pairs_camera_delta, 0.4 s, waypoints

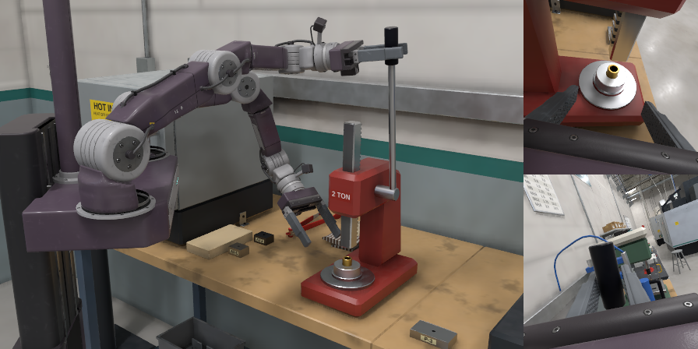R 303 -272 1267, 89 2 -46, -43 37 -82, 34. L 160 166 1537, 46 77 -44, -80 15 -58, 100. Camera 723, -1 -96 -28

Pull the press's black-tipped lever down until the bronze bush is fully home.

R: position x=+0 y=+0 z=+1 rotation rx=+0.1 ry=-0.3 rz=-0.1 grip=-34 | L: position x=-18 y=-13 z=+23 rotation rx=-2.3 ry=-2.2 rz=+1.0
